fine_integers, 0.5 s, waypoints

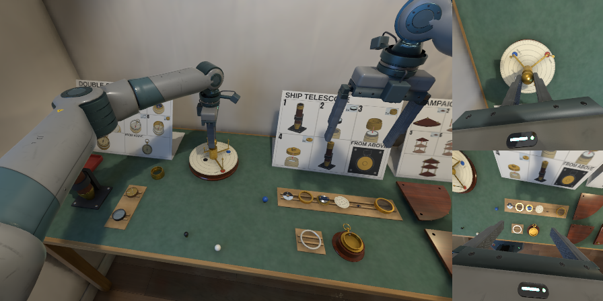R 590 -237 305, 0 0 -100, 0 -100 0, 128. L 740 174 113, 0 1 -100, -99 -11 0, 32. Base. Head 10 42. Camera 139 14 629, 73 13 -67, 17 -99 0
59007,-23669,30480,31411,-2,-33,12800,74024,17415,11292,-23370,20906,84,3202,0,0,0,1729,7328

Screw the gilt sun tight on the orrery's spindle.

59012,-23691,30478,31413,-2,-37,12800,74071,17214,11367,-6088,30819,38,102,0,-12,-6,1707,7326
